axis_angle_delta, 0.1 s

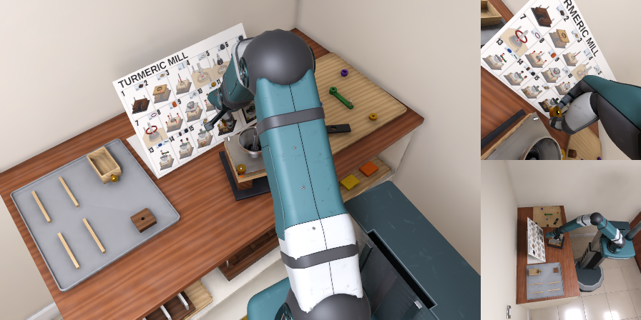R -89 -606 168, -21 0 -98, 2 -100 0, 9, tips 15 29 124, 15 63 125, 6 45 63. Base. Camera 261 133 1029, -29 -55 -78, -88 48 -1

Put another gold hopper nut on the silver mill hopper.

position: -0.3 0.1 -2.4; rotation: -0.23 -0.33 -0.91 0.3; gripper: 0.0; thumb: 0.1 0.9 -0.3; index: 0.1 -1.0 -0.3; middle: 0.0 0.0 0.0
base: 0.0 0.0 0.0
